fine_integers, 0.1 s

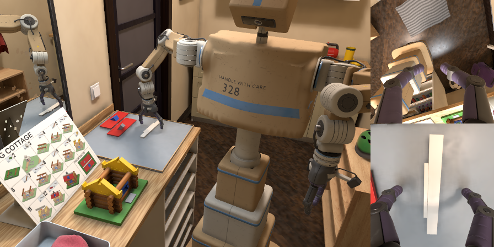R -131 -574 36, -17 -1 -99, -9 100 0, 107, tips 0 -62 146, 0 62 147. L 372 289 268, 0 0 -100, 97 -25 0, 29, tips 0 23 146, 0 -22 147. Base. Camera 1085 265 841, -78 -40 -48, -47 88 3
-13139,-57413,3628,1282,-29667,101,10736,0,-6207,14625,0,6189,14708,37179,28852,26750,-24844,-19184,-1,2856,0,2285,14574,0,-2231,14676,0,0,0

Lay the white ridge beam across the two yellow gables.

-13108,-57419,3194,1278,-29668,99,9271,0,-5607,14625,0,5089,14708,37171,28837,26759,-24851,-19191,3,2864,0,2256,14571,0,-2239,14670,-2,-3,1
